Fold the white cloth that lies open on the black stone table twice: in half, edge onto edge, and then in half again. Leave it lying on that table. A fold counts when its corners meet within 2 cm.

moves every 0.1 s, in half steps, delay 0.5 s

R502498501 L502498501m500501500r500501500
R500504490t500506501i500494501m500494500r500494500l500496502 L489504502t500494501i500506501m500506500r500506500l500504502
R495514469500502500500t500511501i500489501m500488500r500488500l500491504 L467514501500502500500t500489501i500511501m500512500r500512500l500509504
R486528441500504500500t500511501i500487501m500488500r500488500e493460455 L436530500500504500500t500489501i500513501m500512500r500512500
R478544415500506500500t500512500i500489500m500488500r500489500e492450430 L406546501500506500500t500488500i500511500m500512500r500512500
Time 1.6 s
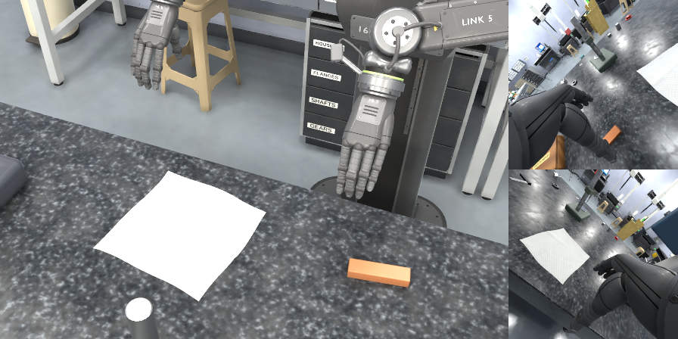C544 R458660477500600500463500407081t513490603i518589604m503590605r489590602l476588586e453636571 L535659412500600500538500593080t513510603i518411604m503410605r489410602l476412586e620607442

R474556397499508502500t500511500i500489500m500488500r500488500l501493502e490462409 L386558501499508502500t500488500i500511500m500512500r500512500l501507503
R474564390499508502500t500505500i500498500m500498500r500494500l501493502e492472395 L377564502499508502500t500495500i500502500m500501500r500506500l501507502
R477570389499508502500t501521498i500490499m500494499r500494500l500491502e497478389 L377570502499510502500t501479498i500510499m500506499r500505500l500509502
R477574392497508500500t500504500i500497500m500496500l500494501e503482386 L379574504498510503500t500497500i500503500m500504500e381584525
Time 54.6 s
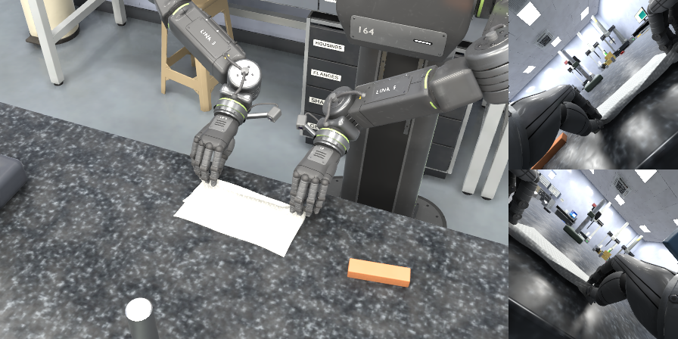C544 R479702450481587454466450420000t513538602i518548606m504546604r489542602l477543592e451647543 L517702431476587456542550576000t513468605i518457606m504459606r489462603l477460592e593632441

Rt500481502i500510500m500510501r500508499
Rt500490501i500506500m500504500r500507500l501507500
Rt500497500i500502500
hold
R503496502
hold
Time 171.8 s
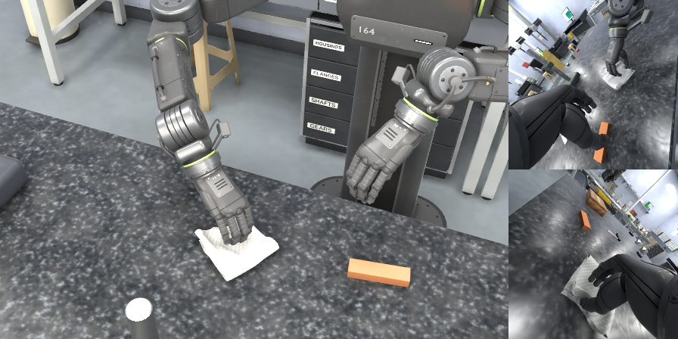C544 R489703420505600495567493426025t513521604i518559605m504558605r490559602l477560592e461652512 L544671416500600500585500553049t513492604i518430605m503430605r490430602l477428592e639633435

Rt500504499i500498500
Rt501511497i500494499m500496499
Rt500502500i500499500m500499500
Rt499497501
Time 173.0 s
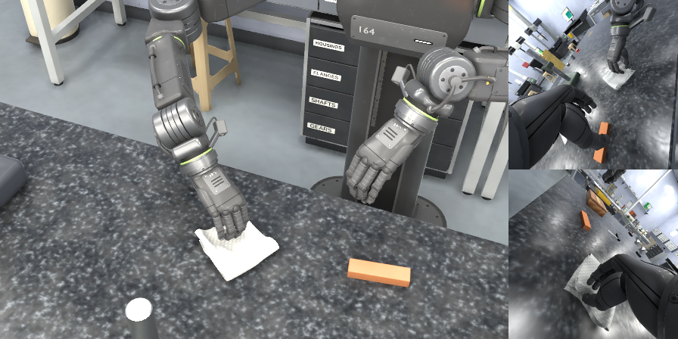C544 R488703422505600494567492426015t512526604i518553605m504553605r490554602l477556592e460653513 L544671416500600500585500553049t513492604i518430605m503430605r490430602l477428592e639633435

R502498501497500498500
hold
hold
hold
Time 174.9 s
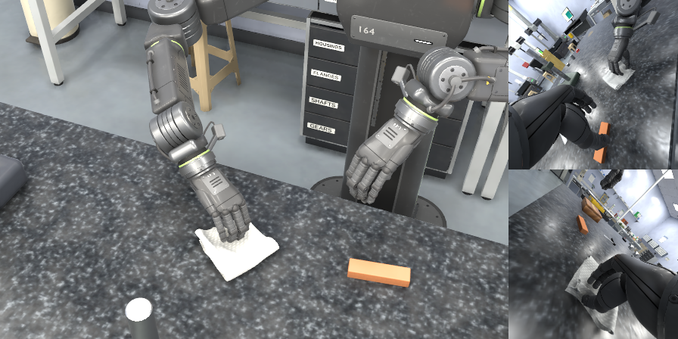C544 R489704421512598487566483427019t513524604i518556605m504555605r490556602l477557592e460656516 L544671416500600500585500553049t513492604i518430605m503430605r490430602l477428592e639633435

hold
Rt500504500i500496500m500495500r500495500l500495500
R503504502497500498500
R503502502495500496500t500504500i500496500m500495500r500495500l500494500
R500502503495500494500t500503500i500496500m500495500r500495500l500494500
Rt500503500i500496500m500495500r500495500l500494500
R500502503495500496500i500496500m500495500r500495500l501494500
R500502503t500503501i500495500m500494500r500494500l501494500
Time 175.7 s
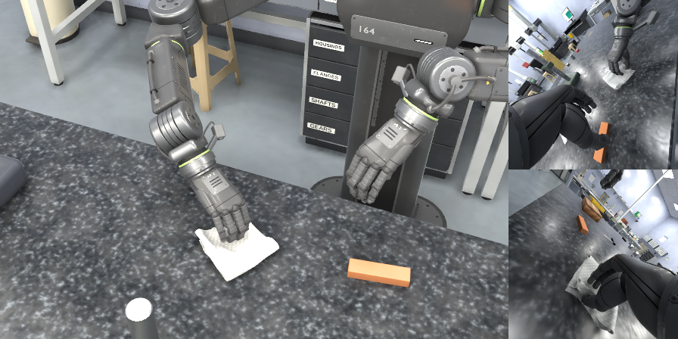C544 R489704421511599487566483427015t513526604i518554605m504553605r490554602l476555592e460656515 L544671416500600500585500553049t513492604i518430605m503430605r490430602l477428592e639633435

R500504503t500503500i500495500m500494499r500494500l500494500
R500504503t500504500i500494500m500494499r500494500l500495500
Rt500506500i500493499m500493499r500495500
Rt500502500i500492498m500498499
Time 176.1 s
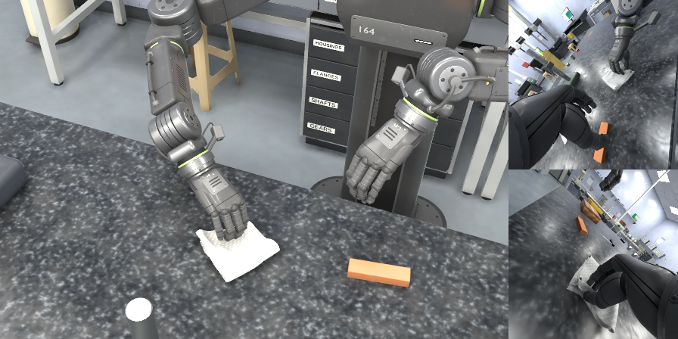C544 R489704421514598485565479427005t513531604i518549605m504548606r490547602l476548592e460657517 L544671416500600500585500553049t513492604i518430605m503430605r490430602l477428592e639633435

Rt500505499i500495499m500496498
Rt501511496i499492497m501494497r500499499
Rt501515495i499490497m501492497
Rt501516495
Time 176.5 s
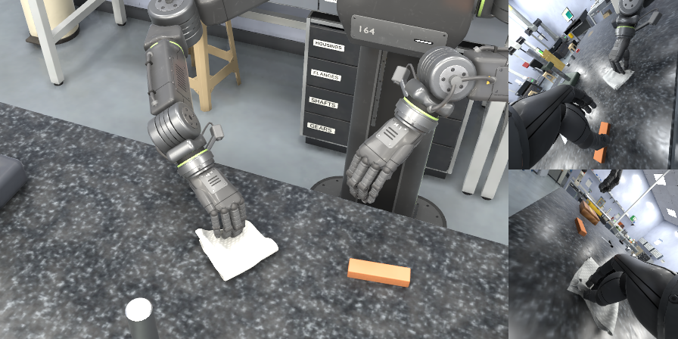C544 R489704421515598483565478427002t512531605i518547607m503545607r489541603l476541592e459658517 L544671416500600500585500553049t513492604i518430605m503430605r490430602l477428592e639633435

Ri499491497
Rt502518494i498490496m500492496
R500502503t502522491i498487495m500490495
R500498503503500500500t502523490
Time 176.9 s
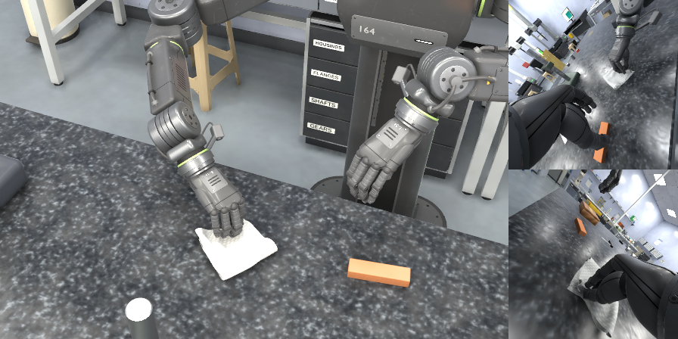C544 R489704421515598483565478427001t512531606i518544606m503545607r489539602l477540592e459658517 L544671416500600500585500553049t513492604i518430605m503430605r490430602l477428592e639633435

R502490501
R504480498t502523491i496488495m503490496
R506472495503500502500
R509466491504500505500
R511466488504500505500
R511470485504500505500
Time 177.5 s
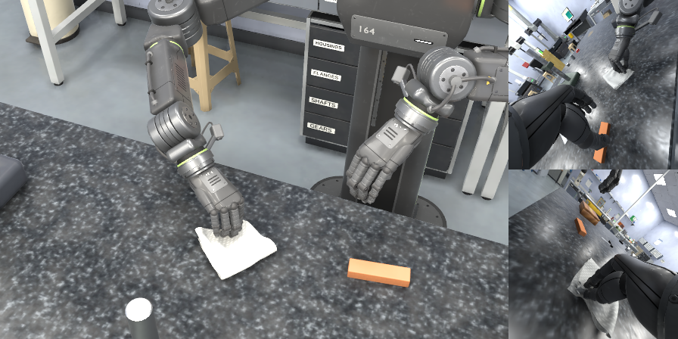C544 R489704421515598484565478427000t513532605i521542606m501544607r489538602l477540592e459657517 L544671416500600500585500553049t513492604i518430605m503430605r490430602l477428592e639633435

R508480489
R506488495
hold
hold
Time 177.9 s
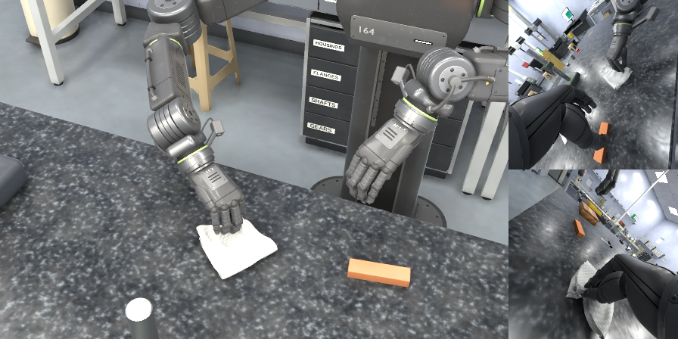C544 R490700420513598486565480427000t512533605i517544606m504543607r489538602l477540592e460655515 L544671416500600500585500553049t513492604i518430605m503430605r490430602l477428592e639633435

hold
R502502501503500502500
R502508501505500504500
R500512503506500505500
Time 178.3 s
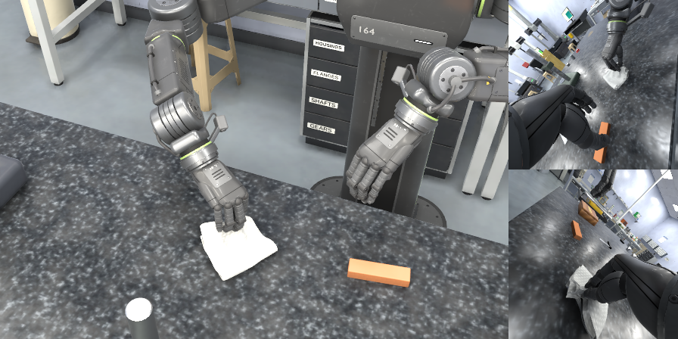C544 R491697418512598487566483427000t513533606i517544606m504543607r489538602l477540592e460653513 L544671416500600500585500553049t513492604i518430605m503430605r490430602l477428592e639633435

R500514503507500507500
R502514504507500507500
R502512504507500507500
R500508503
R500504503
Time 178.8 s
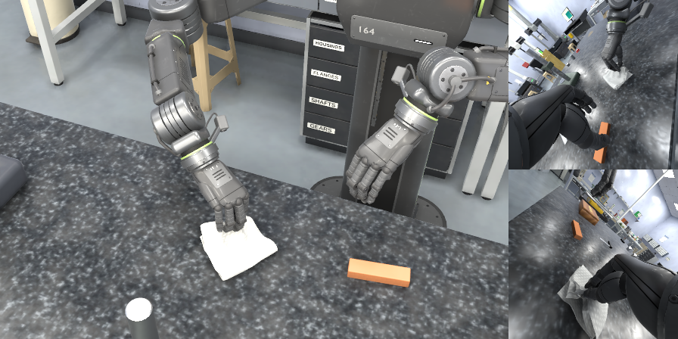C544 R491697419511599488566484427000t513533606i517544606m504543607r489538602l477540592e461653513 L544671416500600500585500553049t513492604i518430605m503430605r490430602l477428592e639633435

R502500501502500501500
hold
R502498501
hold
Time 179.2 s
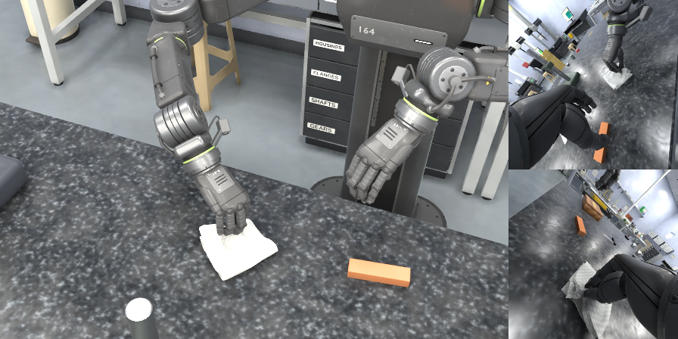C544 R490700419507599493566490426000t513533606i517544606m504543607r489538602l477540592e461653511 L544671416500600500585500553049t513492604i518430605m503430605r490430602l477428592e639633435

Rt502520492i499489496m499493496r500502501l499501500
Rt501506497i500500499m499503498r500508501l498509501
Rt500491499i501512500m500510498r499516501l498520501
Rt501485499i501516499m501514499r500517500l500523500
Rt501483499i500518499m501515499r501511499l502514499
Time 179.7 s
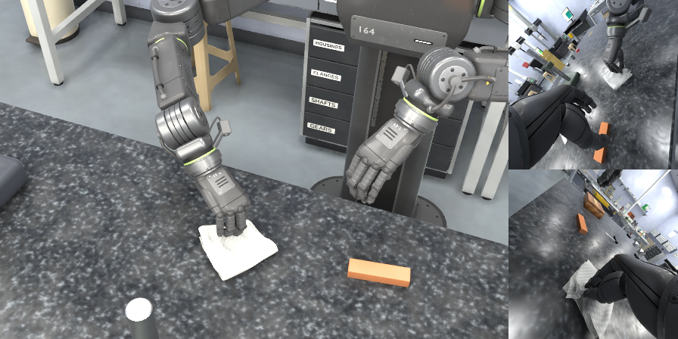C544 R490701419506600494567491426000t513533606i517544606m504543607r489538602l477540592e462653511 L544671416500600500585500553049t513492604i518430605m503430605r490430602l477428592e639633435

Rt500490500i500510499m500510500r501509499
Rt500497500i500503500
Rm500501500
hold
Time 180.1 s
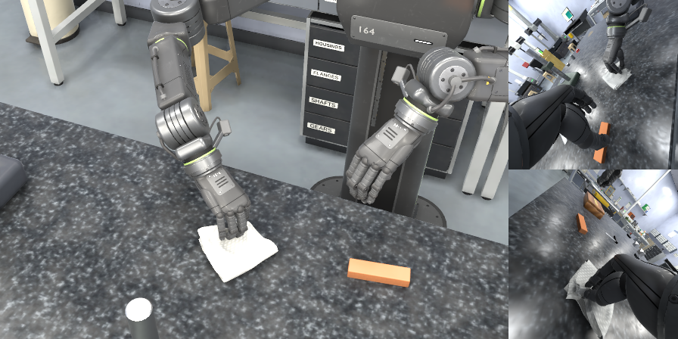C544 R490701419506600494567491426012t513527605i518552606m504551605r489552603l474557593e462653511 L544671416500600500585500553049t513492604i518430605m503430605r490430602l477428592e639633435

hold
hold
hold
R500496503
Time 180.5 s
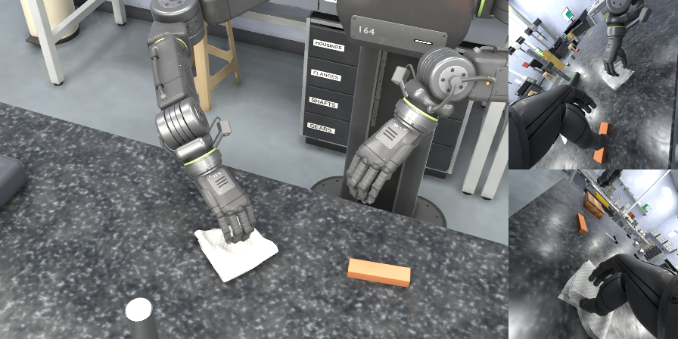C544 R490701419506600494567491426032t513517604i518561605m504561605r490560602l477562592e462653511 L544671416500600500585500553049t513492604i518430605m503430605r490430602l477428592e639633435

R500494503
R502492501
R503490502
R503490502
R502490501
R500490503
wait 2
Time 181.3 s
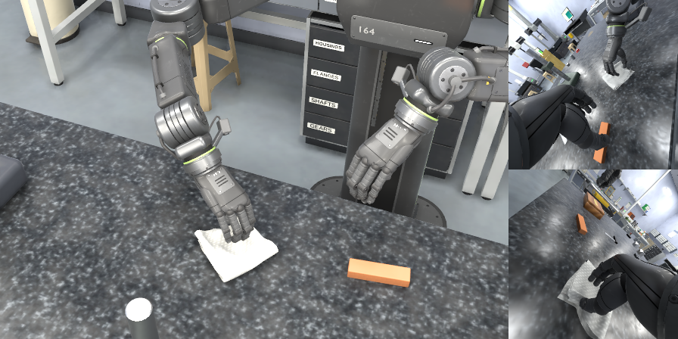C544 R490700419506600494567491426031t513518604i518561606m504561605r490561602l477562592e462653511 L544671416500600500585500553049t513492604i518430605m503430605r490430602l477428592e639633435

R502498501
hold
hold
R505506504502500501500
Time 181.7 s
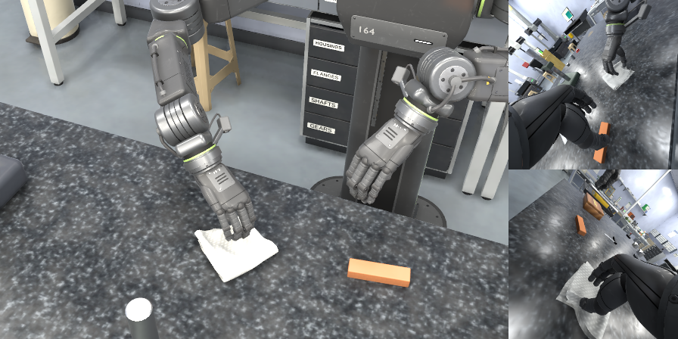C544 R490698419506600494567491426031t513518604i518561606m504561605r490561602l477562592e461652511 L544671416500600500585500553049t513492604i518430605m503430605r490430602l477428592e639633435

R510518507504500505500
R515526511505500506500
R515528511505500506500
R511524508
R506518505503500502500
R503512502
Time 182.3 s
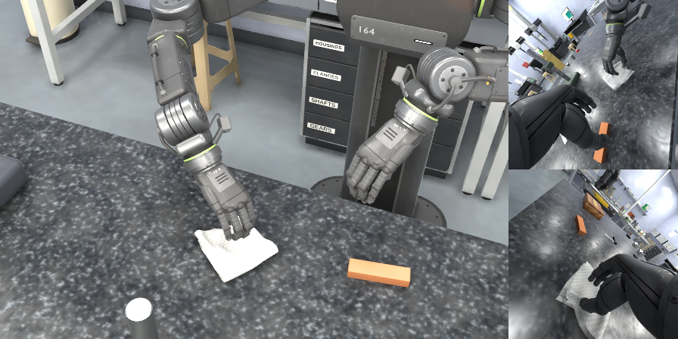C544 R491699419506600494567492426031t513518604i518561606m504561605r490561602l477562592e462652511 L544671416500600500585500553049t513492604i518430605m503430605r490430602l477428592e639633435

R503510502
R503510502
R503510502
R502508501
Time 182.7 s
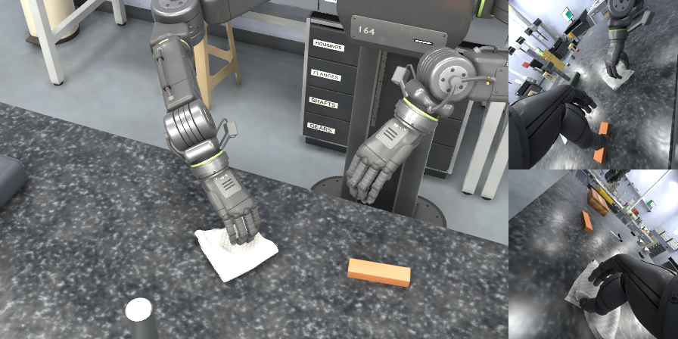C544 R492704420503600497567496426031t513518604i518561606m504561605r490561602l477562592e462653510 L544671416500600500585500553049t513492604i518430605m503430605r490430602l477428592e639633435

Rm499500500
R502506501
hold
hold
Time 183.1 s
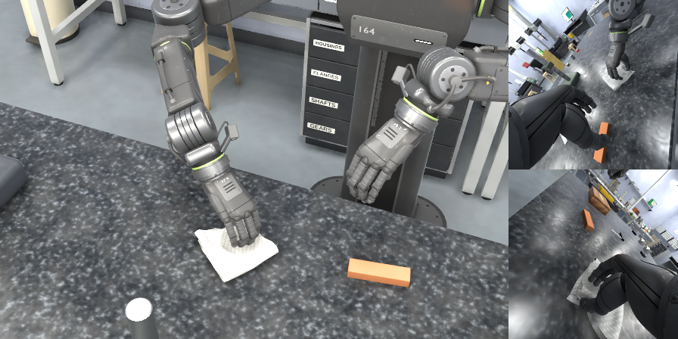C544 R492705420503600497567496426030t513518604i518560605m504561605r490561602l477562592e462654510 L544671417500600500585500553049t513492604i518430605m503430605r490430602l477428592e639633435

hold
Rt498486500
hold
hold
Rt499492500
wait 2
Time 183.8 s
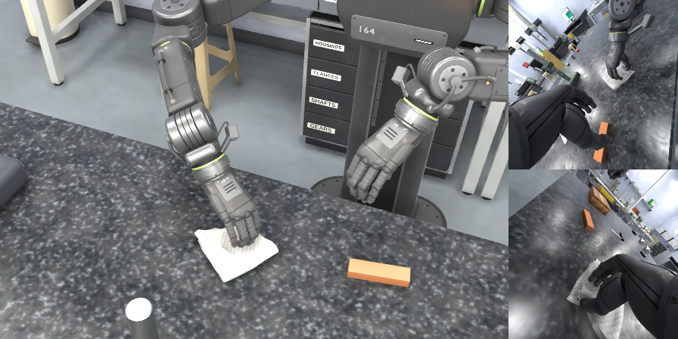C544 R493705420503600497567496426031t512517604i518560605m503560605r490561602l477562592e462654510 L544671416500600500585500553049t513492604i518430605m503430605r490430602l477428592e639633435

hold
hold
hold
R500500503
R500492503
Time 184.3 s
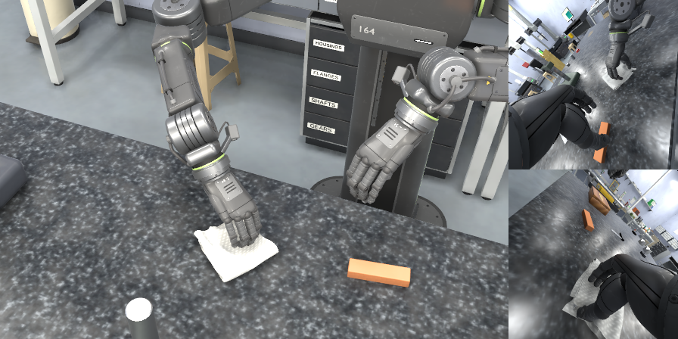C544 R493705420503600497567496426044t510504605i518560605m503560605r490561602l477562592e462654510 L544671416500600500585500553049t513492604i518430605m503430605r490430602l477428592e639633435

R496480505
R494468505
R486458509
R481456513
R478464514
R483476510
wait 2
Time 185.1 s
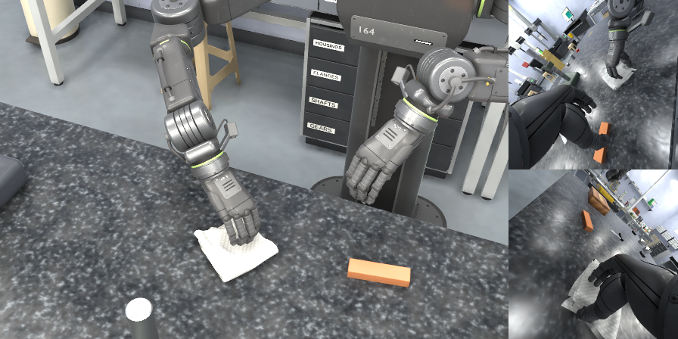C544 R492702421503600497567496426046t510503605i518561606m503560605r490561602l477562592e462652511 L544671416500600500585500553049t513492604i518430605m503430605r490430602l477428592e639633435

hold
R499492502
R498486503
R498486503
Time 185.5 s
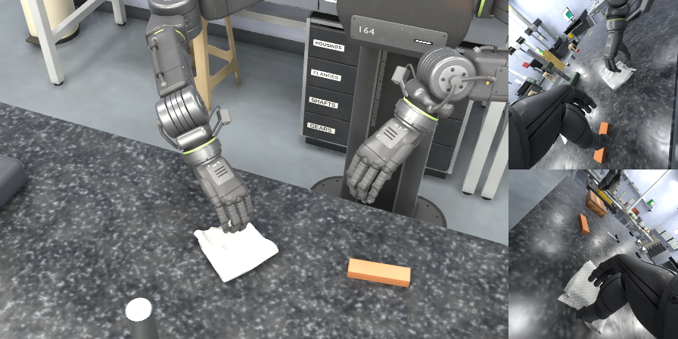C544 R489697422503600497567496426046t510503605i518561606m503560605r490561602l477562592e460650513 L544671416500600500585500553049t513492604i518430605m503430605r490430602l477428592e639633435

hold
hold
hold
hold
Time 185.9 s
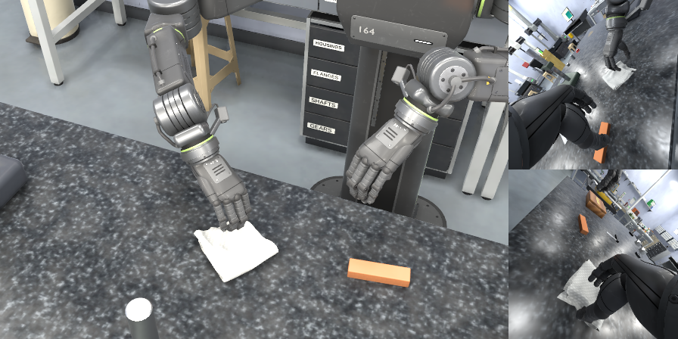C544 R488696422503600497567496426046t510503605i518561606m503560605r490561602l477562592e460650513 L544671416500600500585500553049t513492604i518430605m503430605r490430602l477428592e639633435

R494498505498508499500t502505500i500501500m501501500r500501500l500501500
R487498508496516499500t502511500
R478498514496526499500t502511500
R473498517494534498500t501501500i500499500
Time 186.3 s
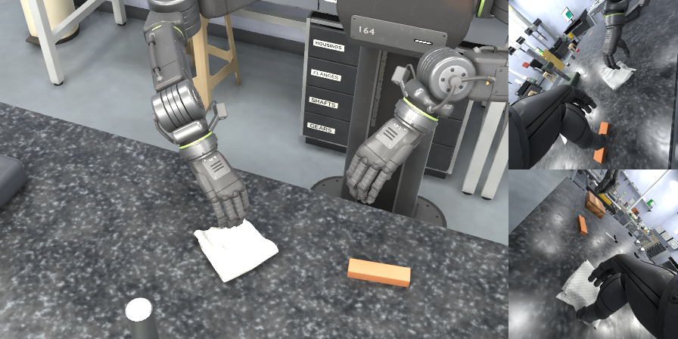C544 R488695422503600497567496426046t510503605i518561606m503560605r490561602l477562592e460650513 L544671416500600500585500553049t513492604i518430605m503430605r490430602l477428592e639633435

R467498518494540498500t501505500i500497500m500499500
R464498519492542497500i500500499m499500500
R464498519494544498500t500506499i500499499m500499500
R464500519494544498500t500503500i500502500m500501500
R465500517494544498500
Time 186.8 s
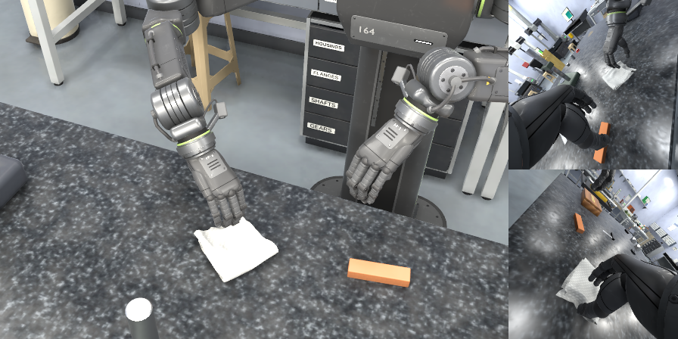C544 R486695423503600496561495421038t512511605i518562606m504561605r490562602l476563592e459650516 L544671416500600500585500553049t513492604i518430605m503430605r490430602l477428592e639633435

R465502517492542497500t500501500e489492532
R468502517494540498500
R474502516494536498500
R479502512496528499500
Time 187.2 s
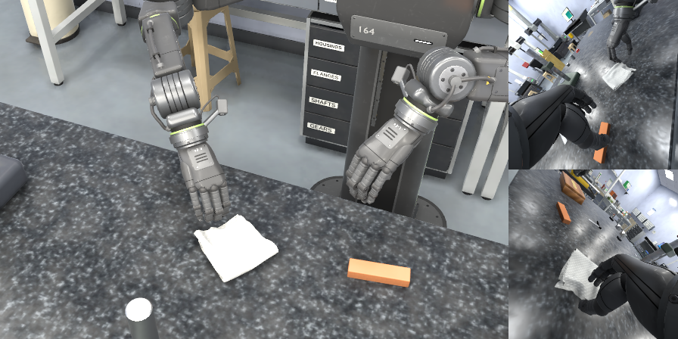C544 R479695426503600491539491408032t513516604i518560605m503561605r490562602l476563592e455648524 L544671416500600500585500553049t513492604i518430605m503430605r490430602l477428592e639633435

R486502509496520499500
R490500507498512499500
hold
R500498503
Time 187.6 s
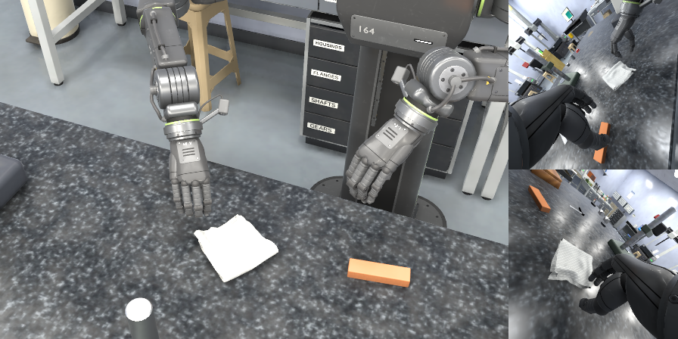C544 R474695428502599488517488402032t513517604i518562605m504562605r490562602l476563592e453647530 L544671416500600500585500553049t513492604i518430605m503430605r490430602l477428592e639633435

R502498501500502500500
hold
hold
hold
